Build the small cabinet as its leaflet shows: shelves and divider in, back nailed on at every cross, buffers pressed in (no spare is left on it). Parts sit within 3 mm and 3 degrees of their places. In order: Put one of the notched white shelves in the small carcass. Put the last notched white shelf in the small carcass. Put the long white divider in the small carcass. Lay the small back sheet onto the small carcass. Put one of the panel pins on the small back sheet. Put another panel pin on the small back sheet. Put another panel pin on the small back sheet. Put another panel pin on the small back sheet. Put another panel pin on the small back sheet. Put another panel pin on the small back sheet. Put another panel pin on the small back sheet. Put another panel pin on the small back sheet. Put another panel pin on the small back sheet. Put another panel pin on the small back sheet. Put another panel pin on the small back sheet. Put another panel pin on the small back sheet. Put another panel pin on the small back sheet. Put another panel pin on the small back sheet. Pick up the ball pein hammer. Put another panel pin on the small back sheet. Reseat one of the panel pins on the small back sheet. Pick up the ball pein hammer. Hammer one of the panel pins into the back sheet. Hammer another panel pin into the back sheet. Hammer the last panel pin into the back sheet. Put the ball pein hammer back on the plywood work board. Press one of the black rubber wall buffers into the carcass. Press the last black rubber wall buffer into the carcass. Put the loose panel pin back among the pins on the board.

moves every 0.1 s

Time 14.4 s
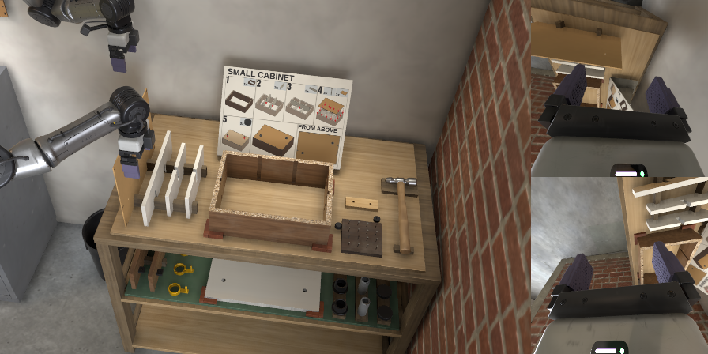C547 R431765508499600500512500599094e363727463 L406759609500600501511499599094e342742650

hold
hold
L500501499499498499500
L500502497497494498500
L499503495496490497500e492503498
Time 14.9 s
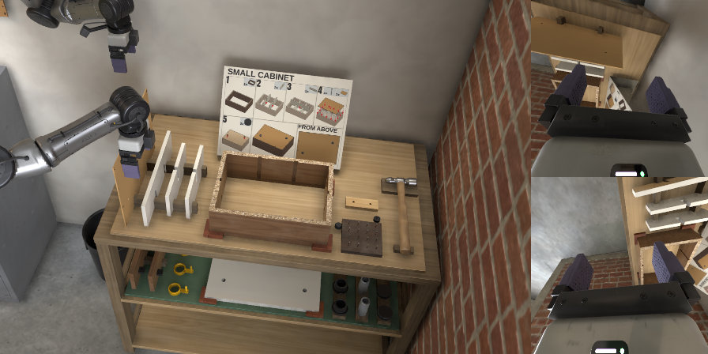C547 R431765509499600500512500599094e363727463 L406760608502600498506502600094e341742649

L499504493494486496500e490504499
L500505493492482495500e487505499
L499505491490478495500e483507496
L499505491488474495500e480507495
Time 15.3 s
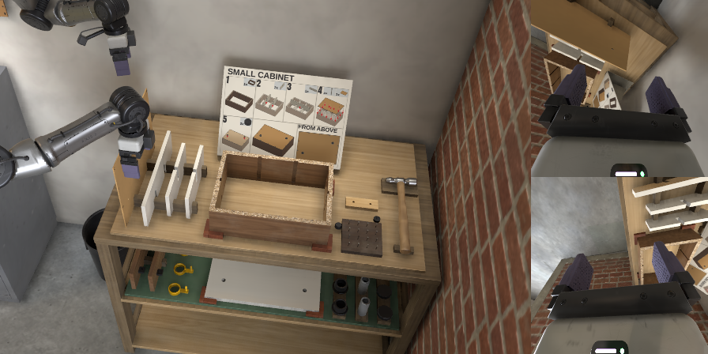C547 R431765509499600500512500599094e363727463 L406762605510599488479514597094e336744649

L499504491486470495500e477508495
L499504492484467495500e474508495
L499502493482465495500e471507494
L499500494480464496500e469506494
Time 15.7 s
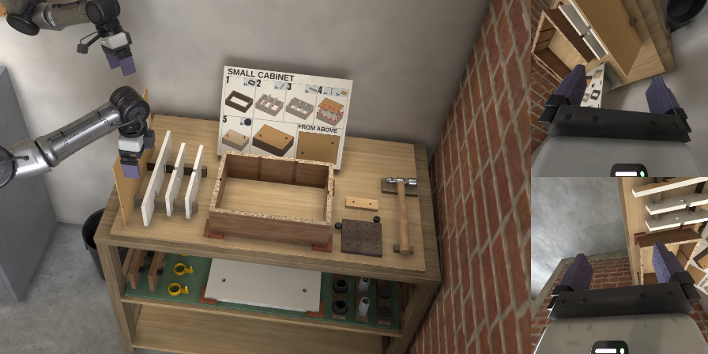C547 R431765509499600500512500599094e363727463 L405763602526593473440537571094e325747646

L498499497479462497500e468506494
L498497500477461498500e466505493
L497495503475460499500e464503493
L497493506474461499500e464501493
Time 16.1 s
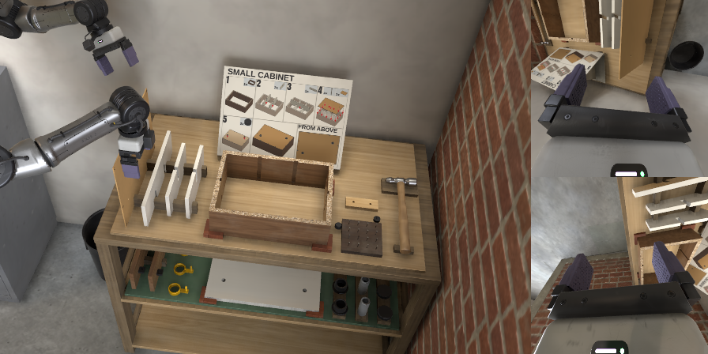C547 R431765508499600500512500599094e363727463 L404762601543583464417552522094e312749644

L496492509473462499500e464500493
L495490512473463499500e464499493
L494489515473465499500e465497493
L494488517474468498500e467496493
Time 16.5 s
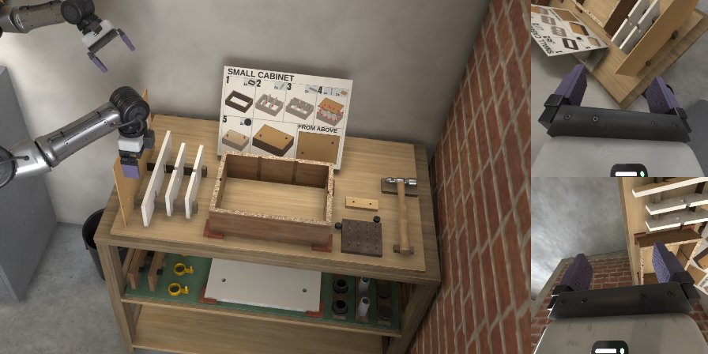C547 R431765508499600500512500599094e363727463 L402758606565567464426546452094e297749641

L493488517474471498500e468495494
L492488517476474498500e471494494
L492488517477477498500e474494494
L492489516480480498500e476494495
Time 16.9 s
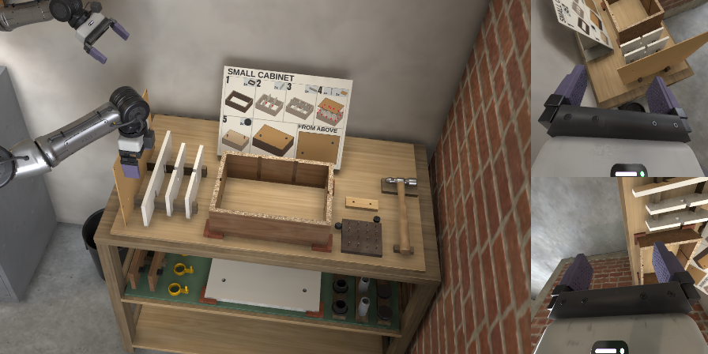C547 R431765509499600500512500599094e363727463 L399753612577555468447528420094e285747639

L493490514483483497500e480494496
L493491512485486497500e482494496
L494493510488489498500e486495496
L496494508491492499500e490497497
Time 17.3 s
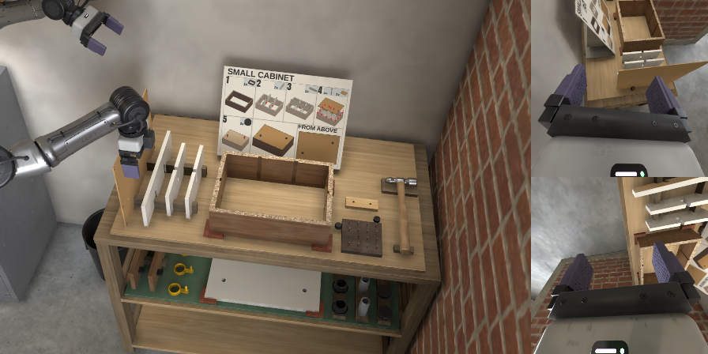C547 R431765509499600500512500599094e363727463 L396749617585546474466510406094e278744637

L498496505495495499500
hold
hold
L500500500500500500500
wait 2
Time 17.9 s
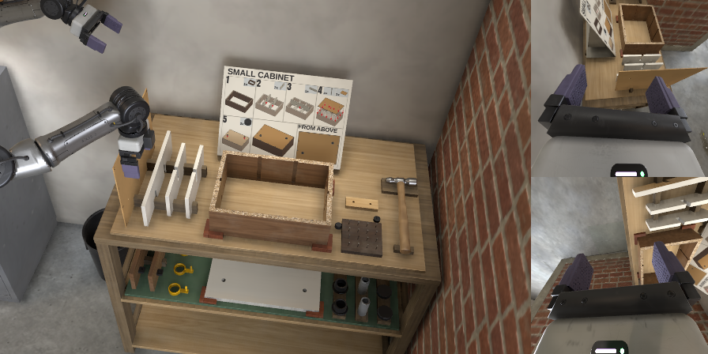C547 R431765509499600500512500599094e363727463 L396748619586544476471505405094e276744636

hold
R499500500
R498500500 B502500500
R497500500
R498500500 B503500500
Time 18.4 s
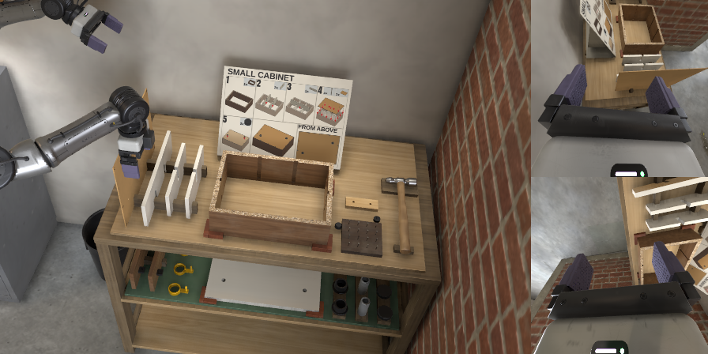C547 R431765509499600500512500599094e363727462 L397748619586544476471505405094e277744636

R497500500 B504500500
R495500500 B505500500
R496499501 B505500500
R494500501 B505500500
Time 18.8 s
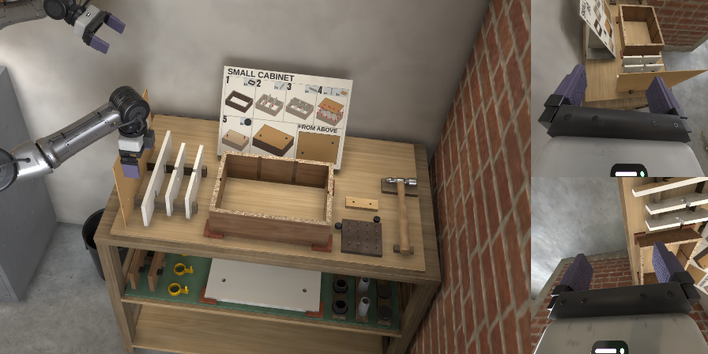C547 R431765509499600500512500599094e364728462 L398748618586544476471505405094e279744636

R493501501 B506500500
R493501500 B507500500
R492500500 B508500500
R492500501 B509500500
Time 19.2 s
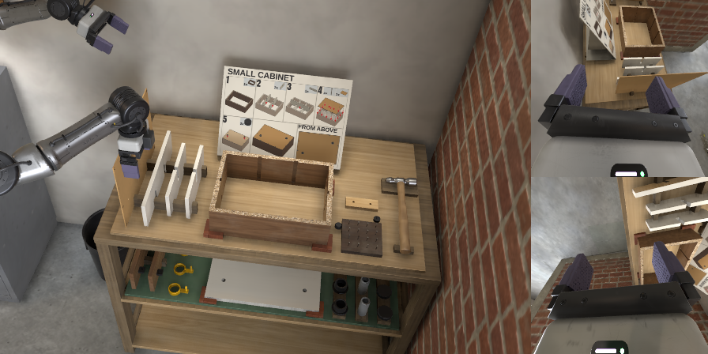C547 R431765508499600500512500599094e365729460 L401748618586544476471505405094e281744636

R491500501 B509500500
R491500501 B510500500
R489500501 B510500500
R489500501 B511500500
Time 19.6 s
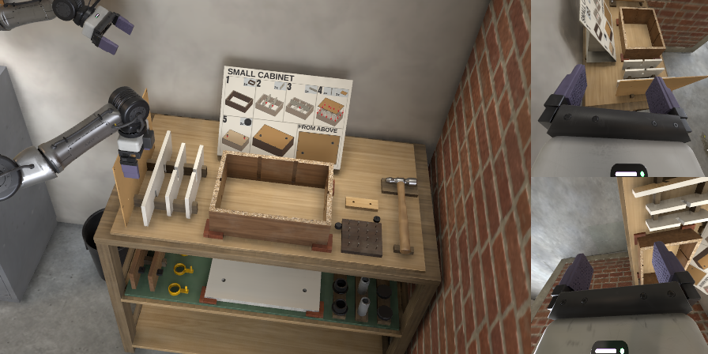C547 R431765508499600500512500599094e366730458 L405748618586544476471505405094e285744635

R489500501 B511500500
R489500501 B512500500
R487500501 B513501500
R487500501 B513501500
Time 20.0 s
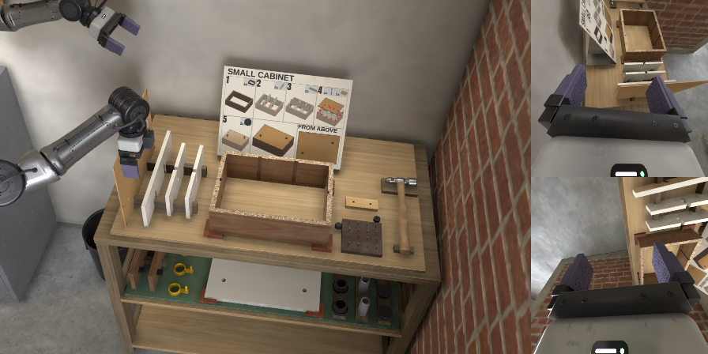C547 R431765509499600500512500599094e368732456 L410748617586544476471505405094e290744635

R487500502 B514500500
R486500501 B514499500
R485500501 B515500500
R485500502 B515501500
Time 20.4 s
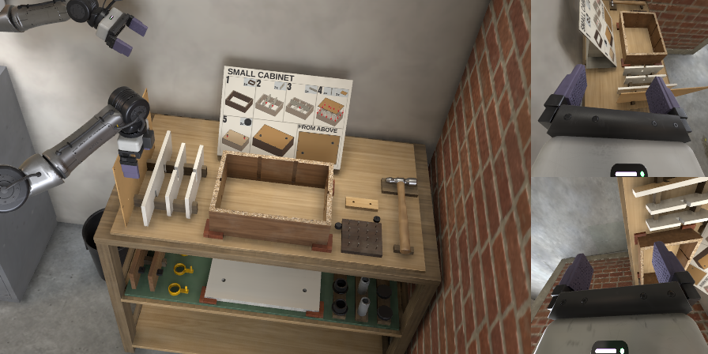C547 R431765508499600500512500599094e371734454 L416748616586544476471505405094e296744634

R485501502 B515500500
R485500501 B515500500
R484500500 B516500500
R484500503 B517500500
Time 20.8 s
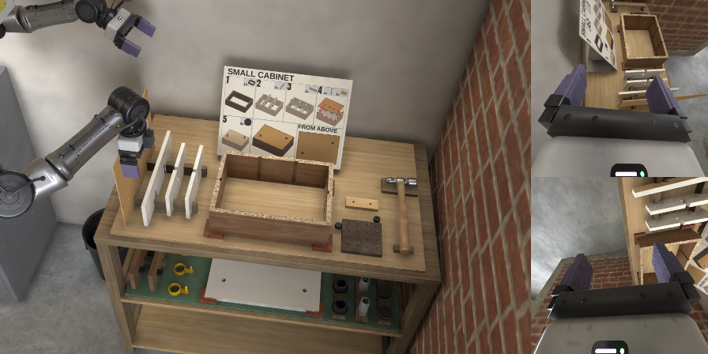C547 R431765509499600500512500599094e373735452 L423748616586544476471506405094e302744634

R483500502 B517500500
R483500501 B517500500
R482501502 B518500500
R482500501 B518500500
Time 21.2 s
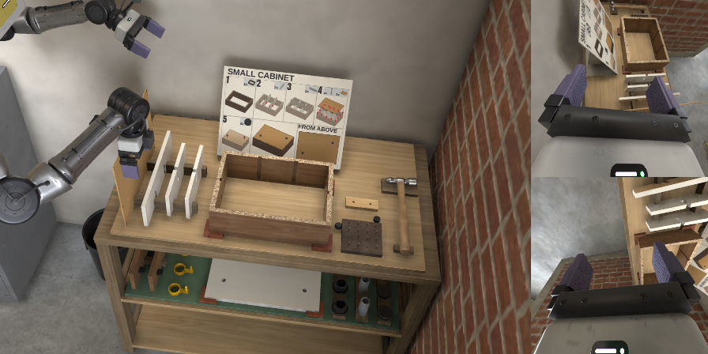C547 R431765508499600500512500599094e376737450 L430748615586544476471505405094e309744633

R483499502 B518501500
R482500502 B518500500
R482501502 B518500500
R482500500 B518500500
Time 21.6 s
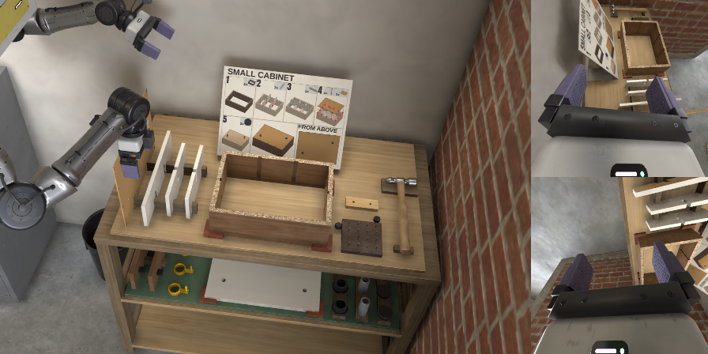C547 R431765508499600500512500599094e379739447 L436748614586544476471505405094e316744632

R481500503 B519500499
R481500503 B519500500
R482500501 B519501500
R482500502e492501495 B519500500
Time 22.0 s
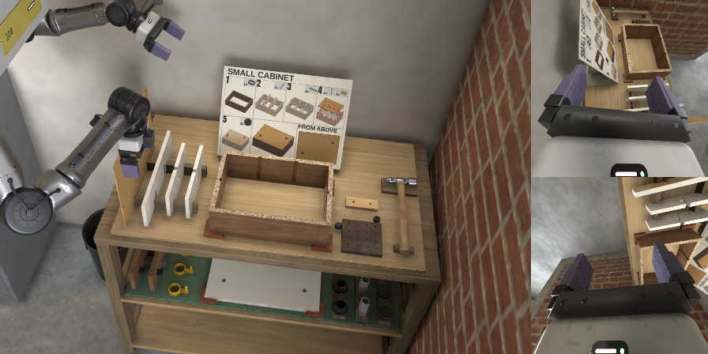C547 R431765509499600500512500599094e383740446 L445748614586544476471506405094e324744631

R481501502 B519500500
R481500500 B519500500
R481500503 B518500500
R481500502 B518500500
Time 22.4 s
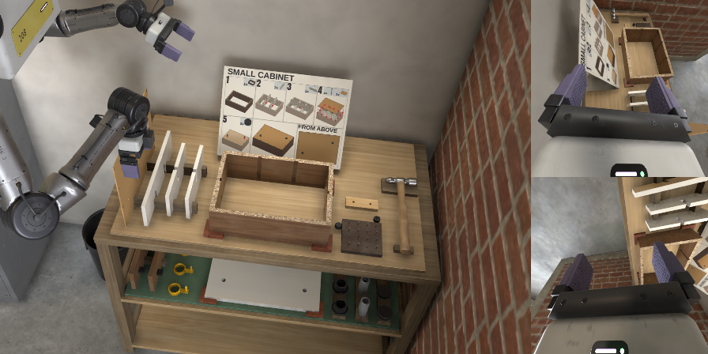C547 R431765509499600500512500599094e386741443 L451748613586544476471506405094e332744630

R482500501 B519501500
R483500502 B519500500
R483500502 B518500500
R481500501 B518500500
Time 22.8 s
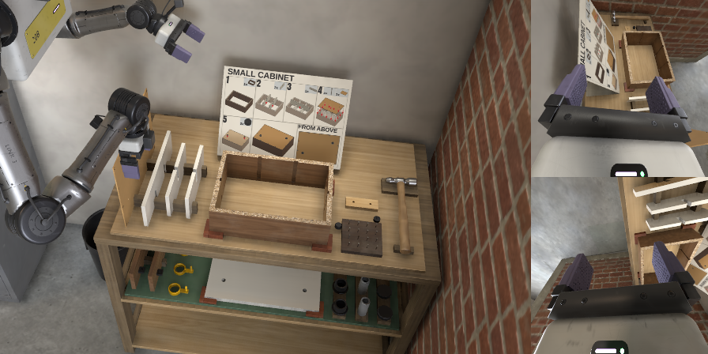C547 R431765508499600500512500599094e389742441 L460748611586544476470505405094e339744630

R482500503 B518500500
R483500502 B518500500
R483500501 B517501500
R483501502 B517500500
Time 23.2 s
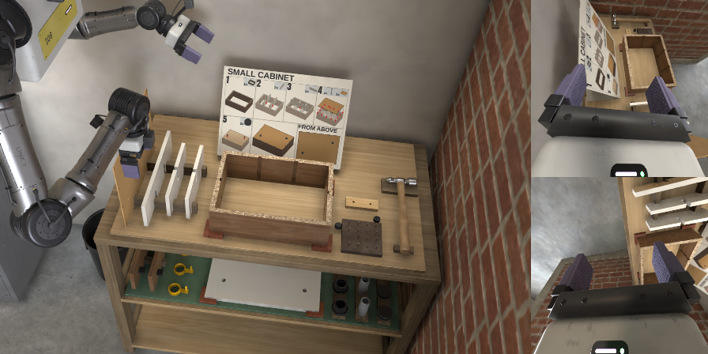C547 R431765509499600500512500599094e392743440 L467748611586544476471506405094e347744629

R483500502 B517500500
R484500500 B517500500
R484500503 B516500500
R484500502 B515500500
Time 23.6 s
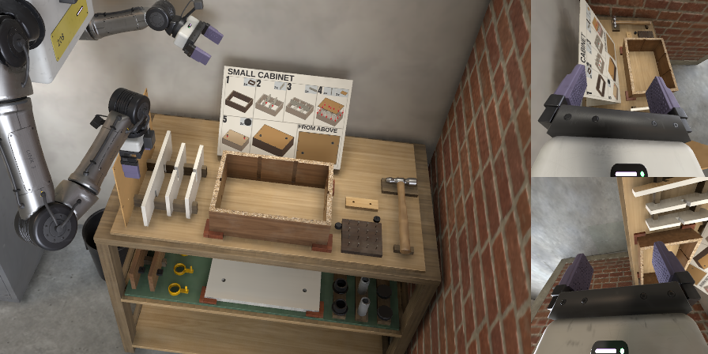C547 R431765508499600500512500599094e395744439 L474748610586544476471505405094e353744628

R484500501 B515501500
R485500501 B515500500
R486500501 B514500500
R487500500 B514500499
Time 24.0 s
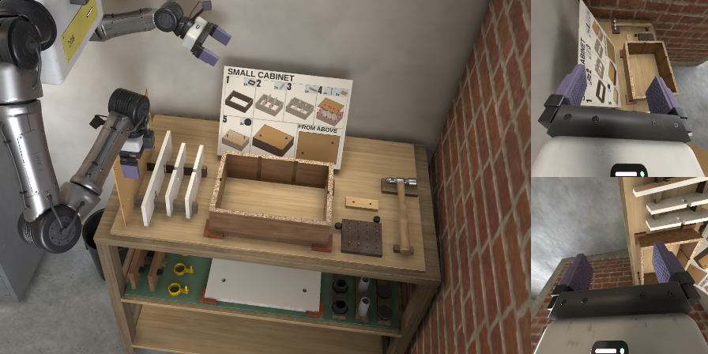C547 R431765508499600500512500599094e397745438 L480748609586544476470505405094e359744627

R487501503 B513500499
R488500502 B513500500
R488499501e496500498 B512500500
R488500502 B512500500
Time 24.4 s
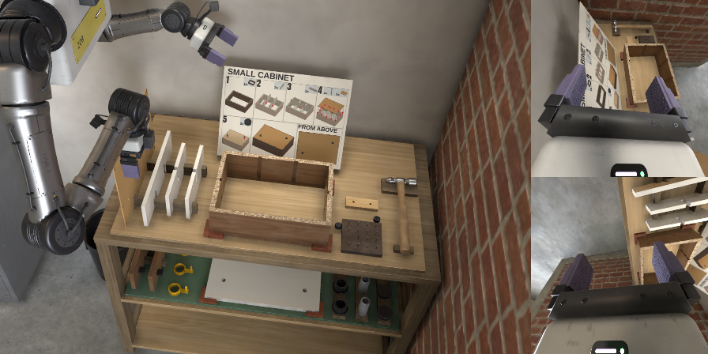C547 R431765508499600500512500599094e400745437 L485748609586544476470506405094e365744627

R489500501 B511500500
R489500501 B511500500
R490500501 B510500500
R491500500 B510501500
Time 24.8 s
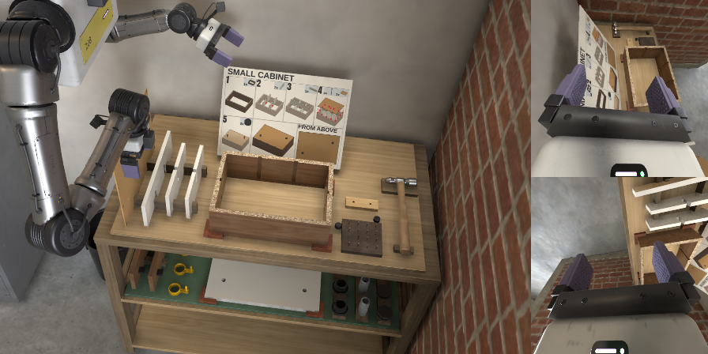C547 R431765508499600500512500599094e402745436 L489748608586544476470505405094e369744626

R491500501 B509500500
R492500501 B508500500
R493500499 B507500500
R493500501 B507500500
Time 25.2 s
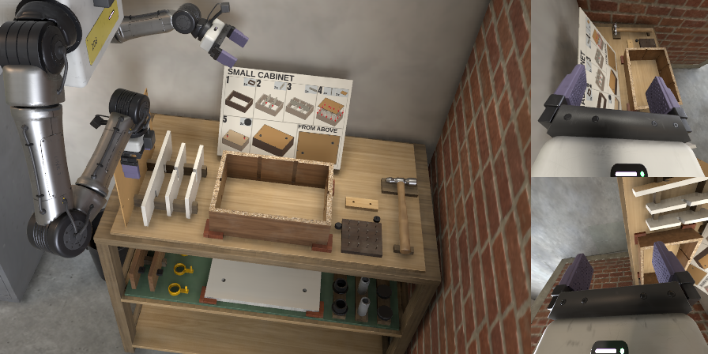C547 R431765508499600500512500599094e403746436 L492748608586544476470506405094e372744626

R494500501 B506500500
R495500500 B505500500
R495500501 B505500500
R495500500 B504500500
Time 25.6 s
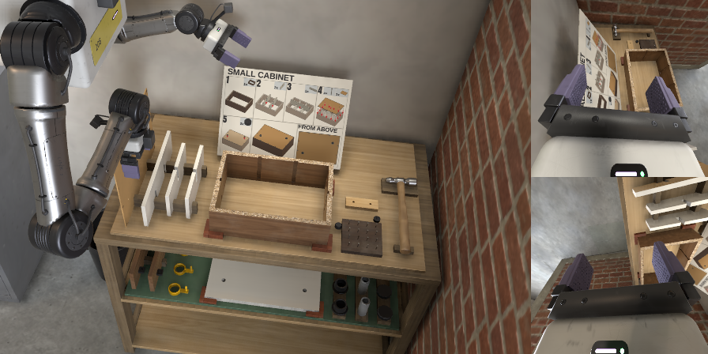C547 R431765508499600500512500599094e404746436 L494748608586544476470505405094e375744626

R497500501 B503500500
R497500501 B502500500
B502500500
R499500500
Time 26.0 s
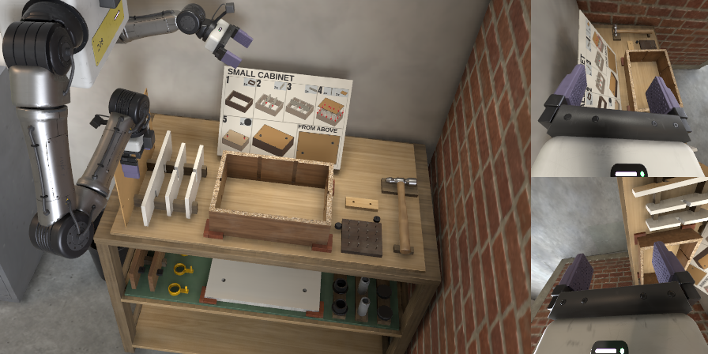C547 R431765508499600500512500599094e404746436 L495748608586544476470506405094e376744626

hold
hold
hold
hold
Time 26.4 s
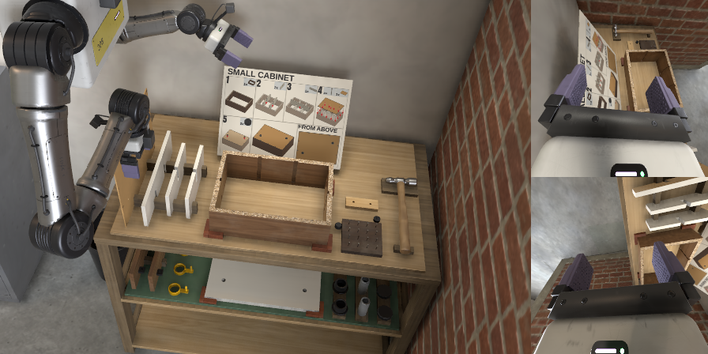C547 R431765508499600500512500599094e404746436 L496748608586544476470505405094e376744626

R503504504500496500500
R505508508500492500496
R509512513500487500500
R511514515500484500494
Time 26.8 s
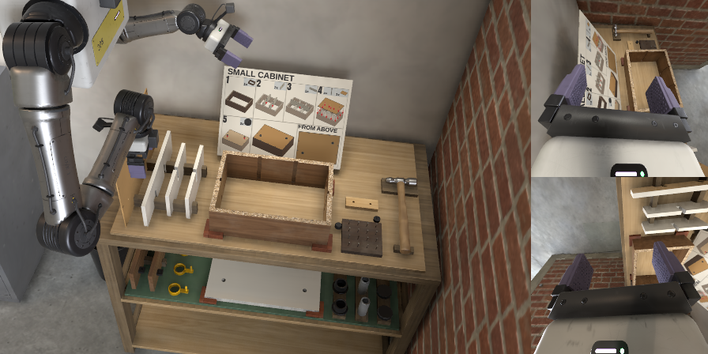C547 R433769512499600500499500600091e407746437 L495748608586544476470505405094e376744625

R512516517500482500504
R512516517500482500500
R512516517500483500500
R512516517501483500497
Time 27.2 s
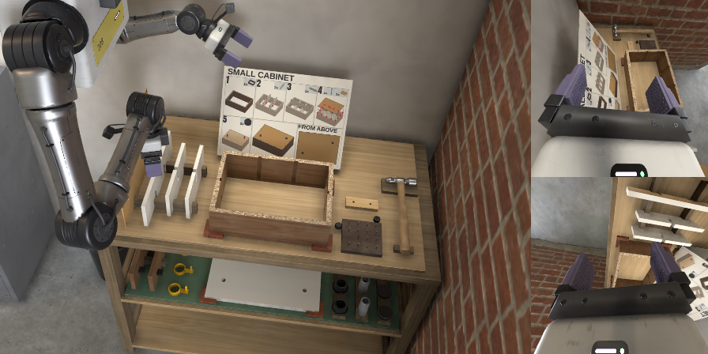C547 R438775519499600499474501597088e415747442 L496748608586544476470506405094e376744625

R512517517501482500500
R512517516500482500505
R512516517500483500500
R512516517500483500500
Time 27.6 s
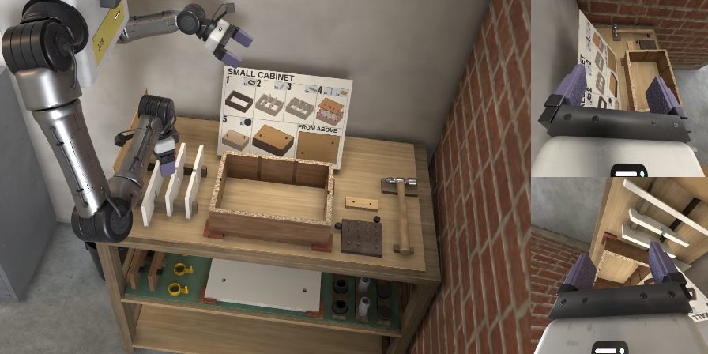C547 R443782526499600499451500587083e423748446 L496748608586544476470506405094e376744625

R512517517501482500500
R512517517501482500496
R512516517500483500500e521497513
R511516517500483500500
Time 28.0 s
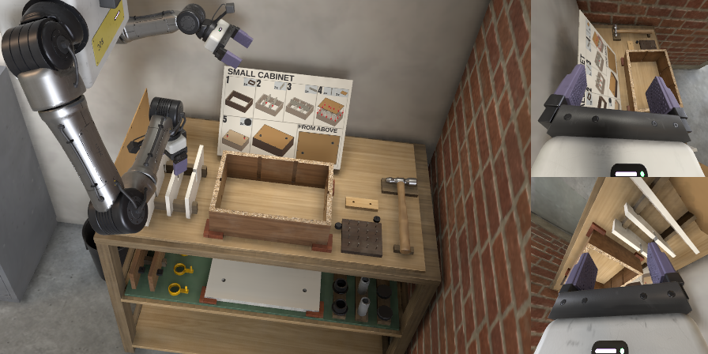C547 R448789533499600499430500572079e431747452 L495748608586544476470506405094e376744625

R512516516500482500500
R511515515500483500496
R510512513501486500500
R507509510501490500500
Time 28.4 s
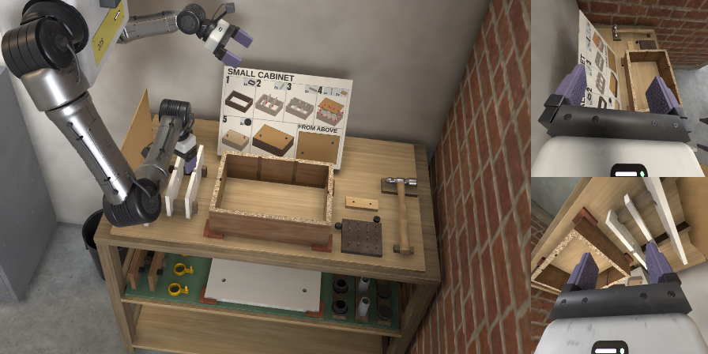C547 R452795539499600500416500555075e437746457 L496748608586544476470506405094e376744625

R503505505500495500500
hold
hold
hold
R502503506500497500494
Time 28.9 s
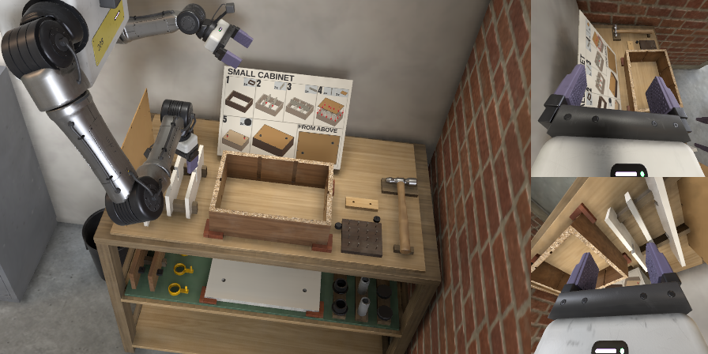C547 R453796540500600499415500552075e439746459 L496748608586544476470505405094e376744625

R504508512500492500489
R506513520500488500500
R507516523500485500489
R508517526500483500500
